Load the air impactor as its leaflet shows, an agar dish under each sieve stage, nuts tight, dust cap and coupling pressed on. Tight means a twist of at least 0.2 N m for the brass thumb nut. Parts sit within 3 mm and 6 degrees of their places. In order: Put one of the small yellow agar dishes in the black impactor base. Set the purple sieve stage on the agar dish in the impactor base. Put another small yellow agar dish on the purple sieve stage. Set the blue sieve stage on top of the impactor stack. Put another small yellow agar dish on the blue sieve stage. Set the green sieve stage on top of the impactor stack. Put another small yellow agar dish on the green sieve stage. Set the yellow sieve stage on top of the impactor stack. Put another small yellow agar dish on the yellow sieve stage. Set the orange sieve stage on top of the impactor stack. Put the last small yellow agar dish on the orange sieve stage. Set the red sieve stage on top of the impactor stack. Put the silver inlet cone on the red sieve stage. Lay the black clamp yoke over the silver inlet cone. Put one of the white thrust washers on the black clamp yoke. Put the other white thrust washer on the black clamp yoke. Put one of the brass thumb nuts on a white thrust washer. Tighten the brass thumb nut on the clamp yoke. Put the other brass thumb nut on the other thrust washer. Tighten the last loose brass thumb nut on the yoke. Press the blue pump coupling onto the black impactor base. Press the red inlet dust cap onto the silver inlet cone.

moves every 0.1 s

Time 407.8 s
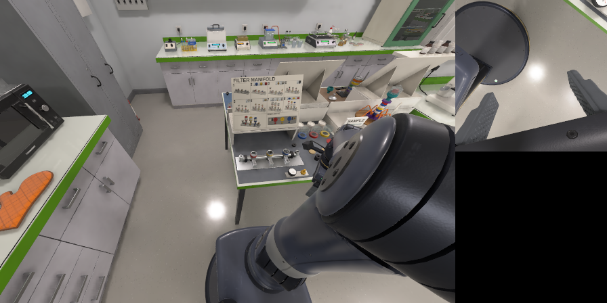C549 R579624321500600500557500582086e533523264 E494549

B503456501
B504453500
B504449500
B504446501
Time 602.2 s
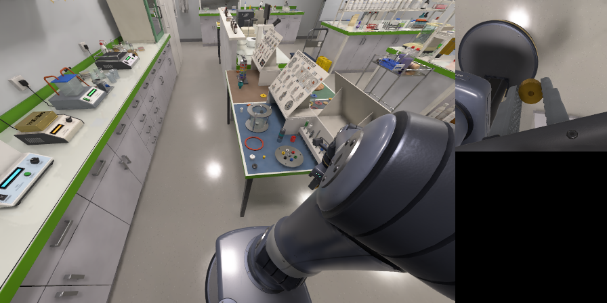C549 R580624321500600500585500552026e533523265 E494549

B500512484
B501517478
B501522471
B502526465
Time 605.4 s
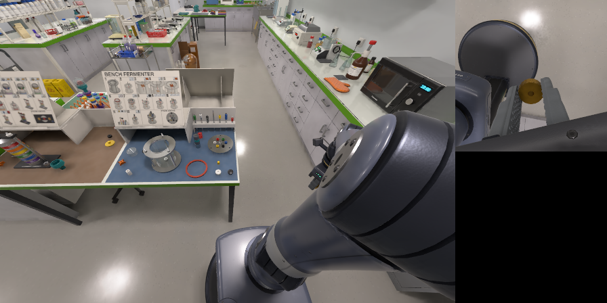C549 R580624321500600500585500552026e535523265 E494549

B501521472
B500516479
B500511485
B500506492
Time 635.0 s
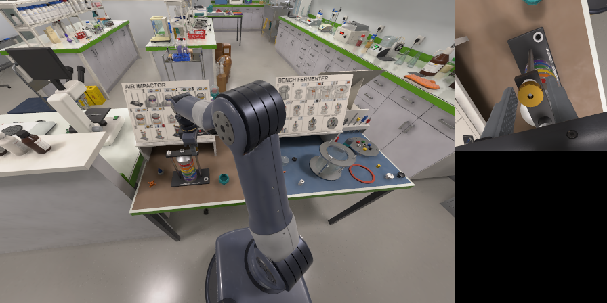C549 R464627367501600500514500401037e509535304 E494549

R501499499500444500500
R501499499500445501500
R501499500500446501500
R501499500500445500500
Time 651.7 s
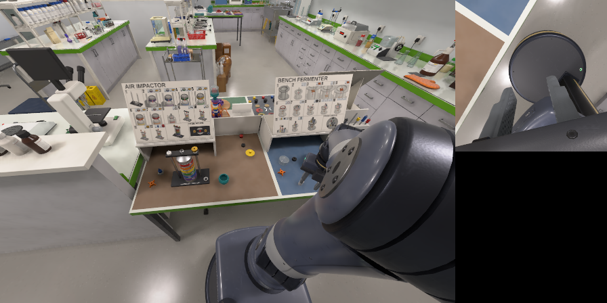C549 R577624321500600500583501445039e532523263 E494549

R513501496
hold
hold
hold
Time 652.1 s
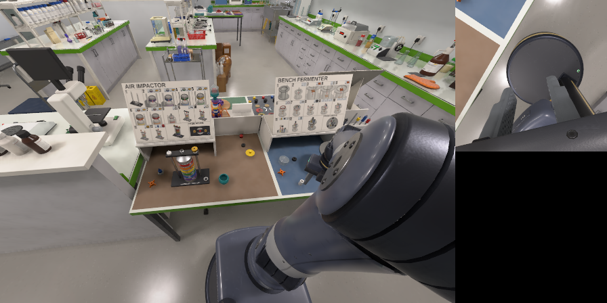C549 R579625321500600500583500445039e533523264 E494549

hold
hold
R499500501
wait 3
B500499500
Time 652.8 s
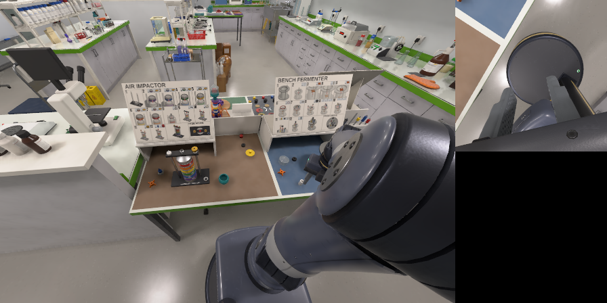C549 R578625321500600500583500445039e533523264 E494549

B500496500
B499491500
B498485500
B497479500
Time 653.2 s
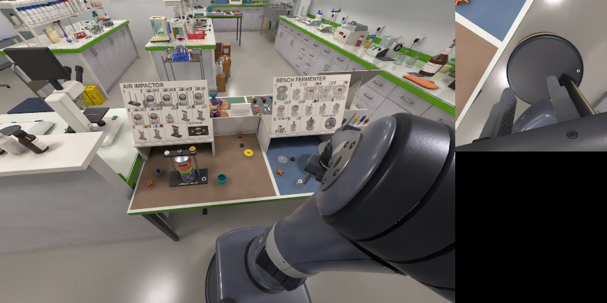C549 R578624321501600500583499445039e533523264 E494549

B497475500
B497470500
B496465500
B496461500
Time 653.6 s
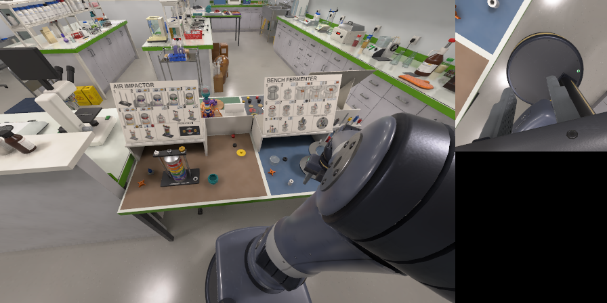C549 R578625321501600500583500445039e533523264 E494549

B495456499
B495453499
B494448500
B494444500
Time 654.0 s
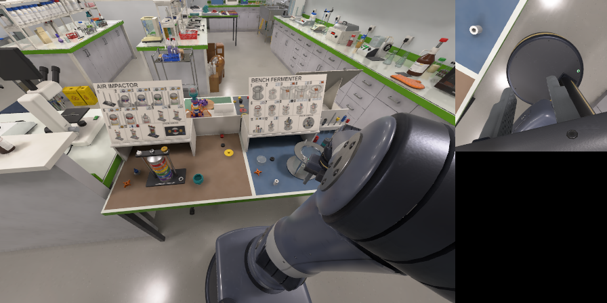C549 R578624321501600500583500445039e533523264 E494549

B493441500
B493439500
B493435500
B493433499
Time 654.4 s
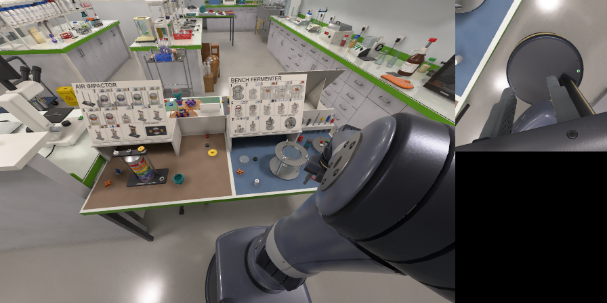C549 R578625321500600500583500445039e533523264 E494549

B492431499
B492429500
B492427500
B491426500
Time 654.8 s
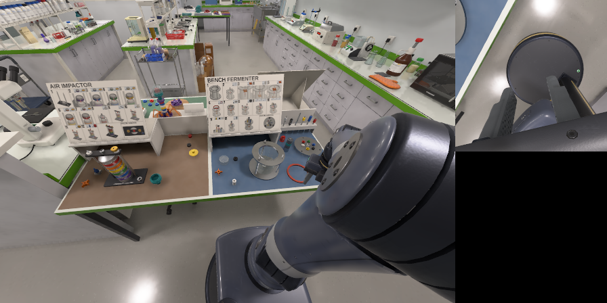C549 R578624321501600500583500445039e533523264 E494549

B491427499
B492426499
B492426500
B492427500
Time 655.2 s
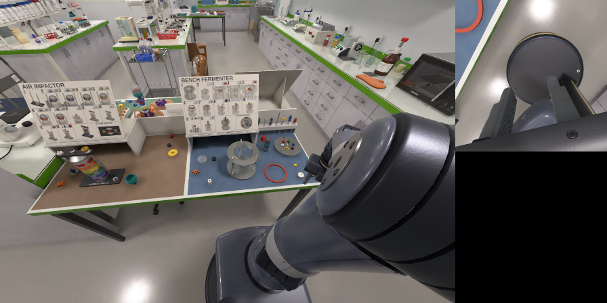C549 R578625321500600500583500445039e533523264 E494549

B492428500
B492428499
B492430499
B492431500
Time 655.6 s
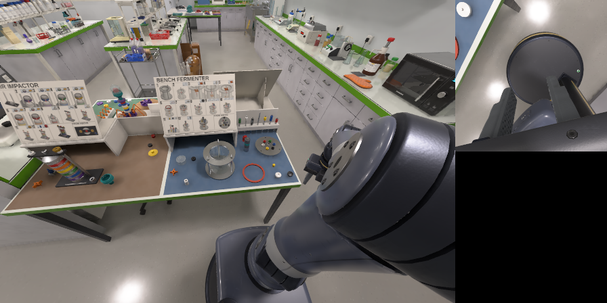C549 R578625321500600500583500445039e533523264 E494549

B493434500
B493437500
B493438500
B493442499
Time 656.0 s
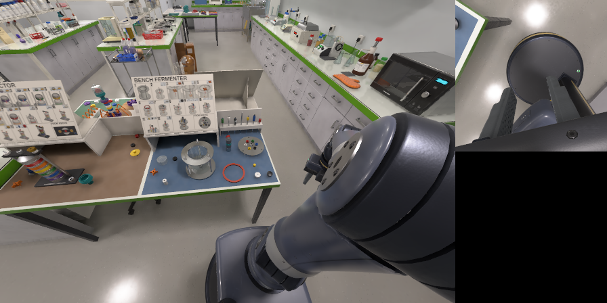C549 R578625321500600500583500445039e533523264 E494549

B494445499
B494450500
B495454500
B495458500
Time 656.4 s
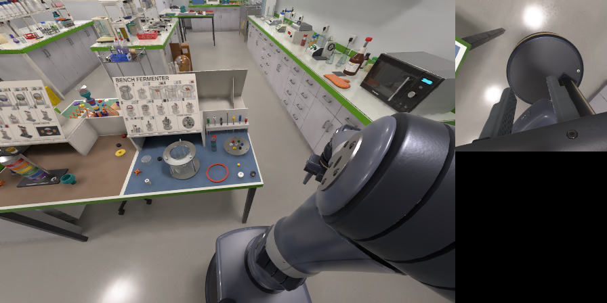C549 R578625321500600500583500445039e533523264 E494549

B496462500
B496466500
B497470500
B497475500
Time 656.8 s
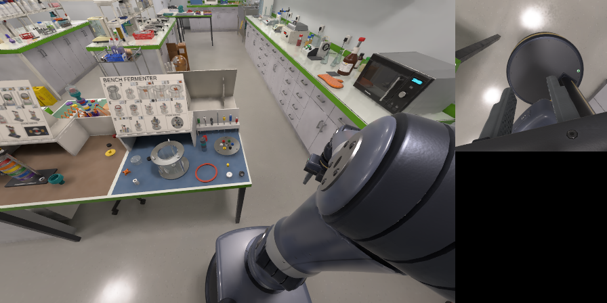C549 R578625321500600500583500445039e533523264 E494549

B498481500
B498486500
B499492500
B500496500
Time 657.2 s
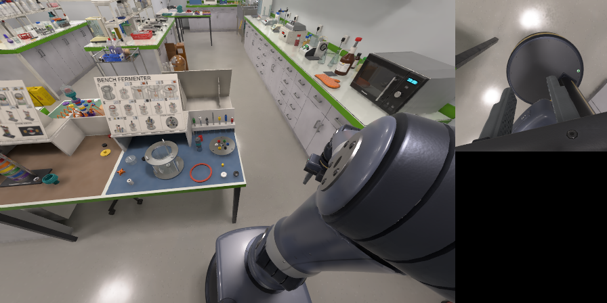C549 R578625321500600500583500445039e533523264 E494549

B500497502
B500494508
B500489515
B500484522
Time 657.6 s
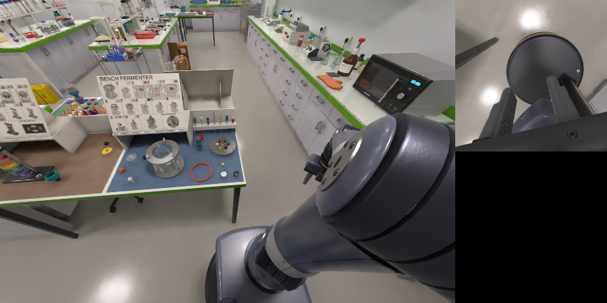C549 R578624321501600500583500445039e533523264 E494549

B500479529
B500475535
B500470541
B501467547
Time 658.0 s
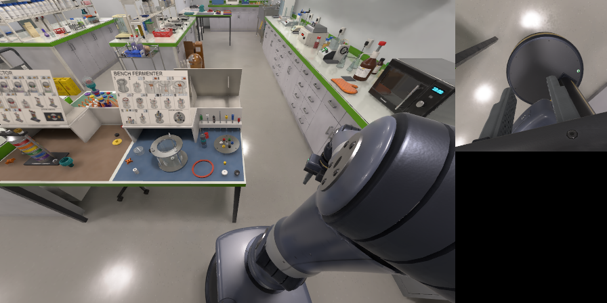C549 R578625321500600500583500445039e535523264 E494549

B501462553
B501458558
B501454563
B502451567
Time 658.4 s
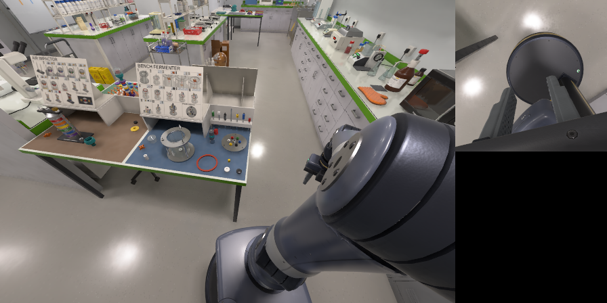C549 R578625321501600500583500445039e533523264 E494549

B502449571
B503446575
B503444577
B503442580
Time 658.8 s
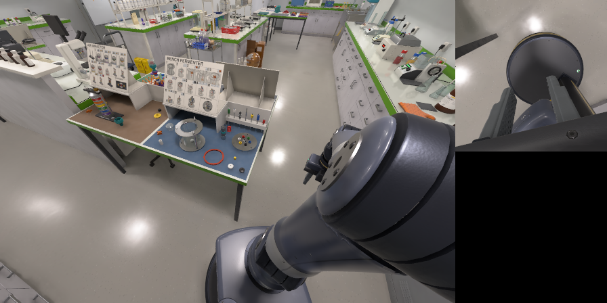C549 R578625321501600500583500445039e533523264 E494549

B503442582
B503440584
B503440583
B503438585
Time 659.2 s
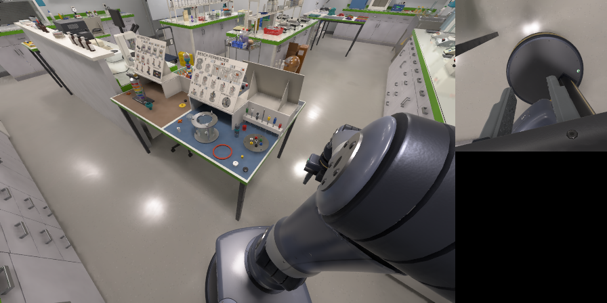C549 R578625321500600500583500445039e533523265 E494549

B503438586
B503439584
B503441582
B503441581
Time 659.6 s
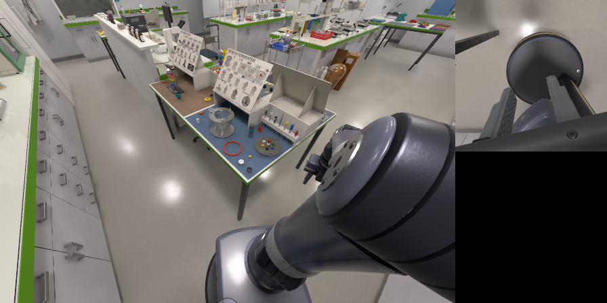C549 R578625321500600500583500445039e533523264 E494549

B503443579
B503445577
B502449571
B502451568
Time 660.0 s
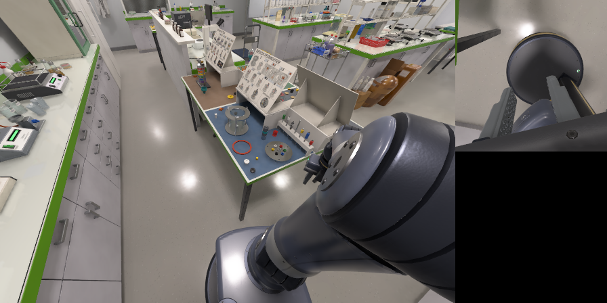C549 R578625321500600500583500445039e535523265 E494549

B502453565
B502456560
B501460555
B501465550
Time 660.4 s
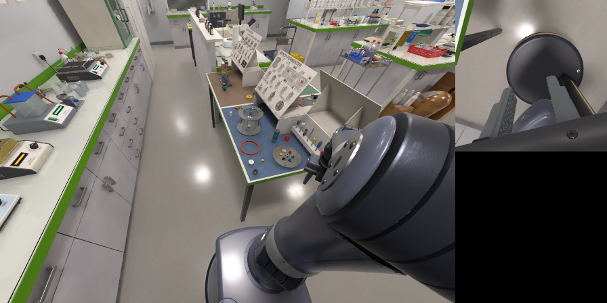C549 R578625321500600500583500445039e533523264 E494549

B500469543
B500473537
B500478531
B500482525
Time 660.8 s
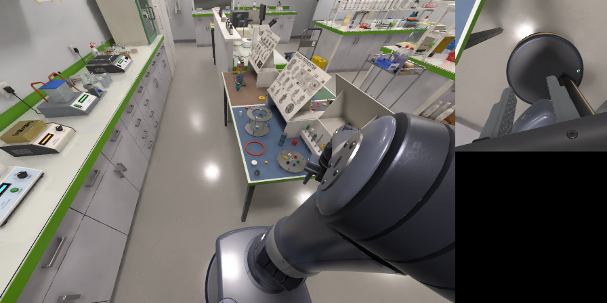C549 R578625321500600500583500445039e533523264 E494549

B500487518
B500492511
B500496505
B500497501
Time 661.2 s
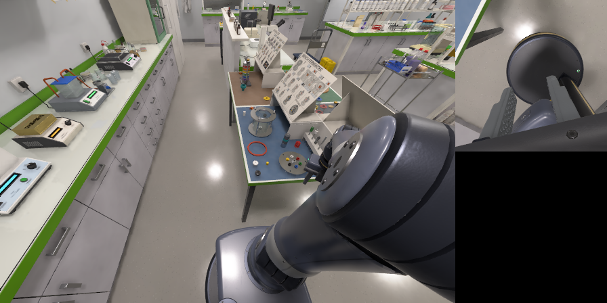C549 R578625321500600500583500445039e533523264 E494549

B500494500
B500489500
B500484500
B500480500
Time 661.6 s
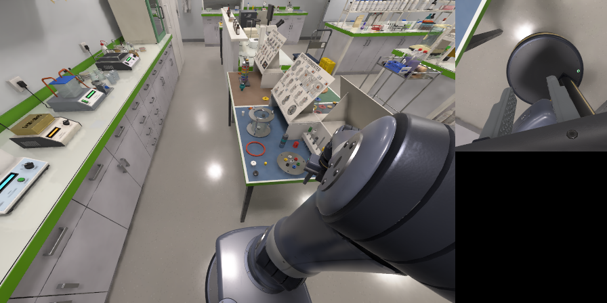C549 R578625321501600500583500445039e534523264 E494549

B500475500
B500471499
B500466499
B500463500
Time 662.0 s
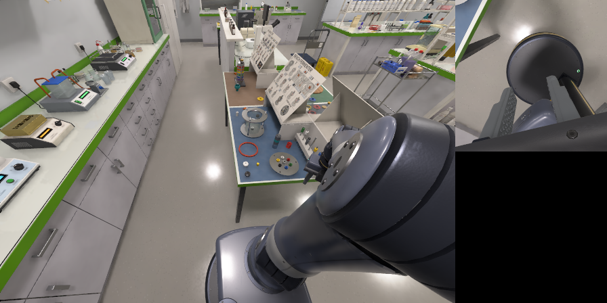C549 R578625321501600500583500445039e533523264 E494549

B500458500
B500454500
B500450500
B500447500
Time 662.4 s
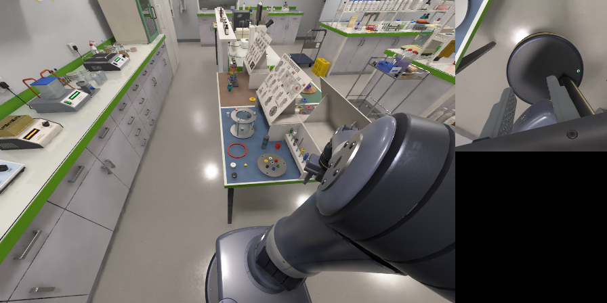C549 R578625321501600500583500445039e533523264 E494549

B500444500
B500440500
B500437500
B500435500
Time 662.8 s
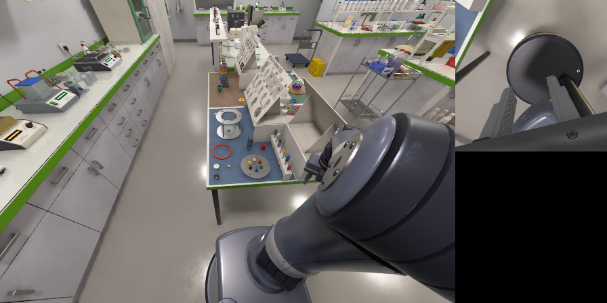C549 R578625321501600500583500445039e533523264 E494549

B500433500
B500431499
B500429499
B500428500
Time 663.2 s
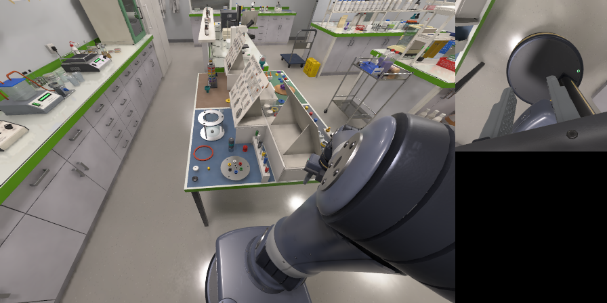C549 R578625321500600500583500445039e533523264 E494549

B500426500
B500425500
B500425500
B500425500
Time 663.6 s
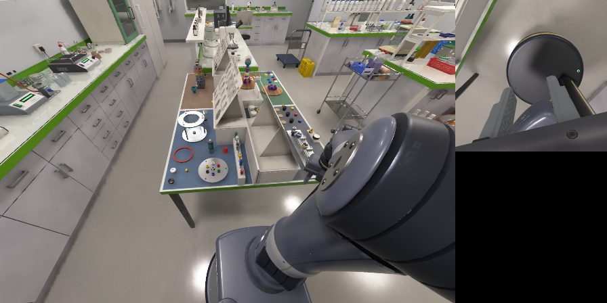C549 R578625321500600500583500445039e533523264 E494549

B500425500
B500425500
B500426499
B500426499
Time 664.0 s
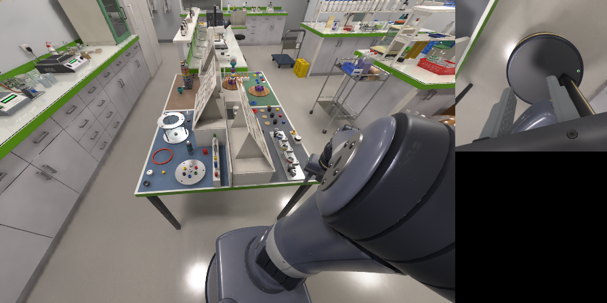C549 R578625321500600500583500445039e537523265 E494549

B500429500
B500430500
B500432500
B500433500
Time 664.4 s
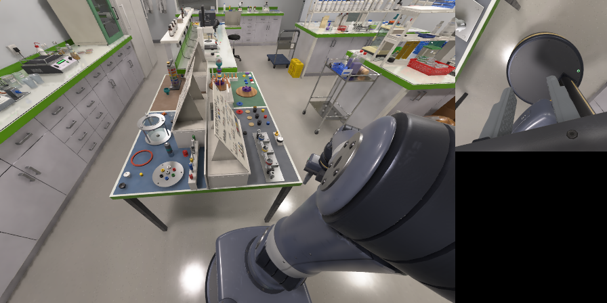C549 R578625321500600500583500445039e533523264 E494549

B500435500
B500438500
B500441500
B500445499
